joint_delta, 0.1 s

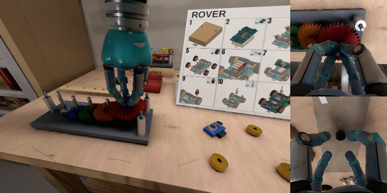R joints 51 90 -64 49 106 -79 52, 379 -740 69, 0 0 -100, 16 -99 0, 40, tips 0 -27 123, 27 0 123, 0 26 124, -27 0 124. L joints 87 23 -74 105 -95 93 37, 359 9 80, 3 6 -100, 48 -88 -4, 2, tips 0 7 123, 9 0 124, 0 -8 124, -7 0 123. Torso joints 405. Base. Head -5 31. Camera 167 -8 200, 85 -8 -52, -9 -100 0

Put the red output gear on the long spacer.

R500500500500500500500501t500500500i500500500m500500500r500500500 L498499498500498499500498t502487491i473497480m507525483r514497492 B500500500 E501500
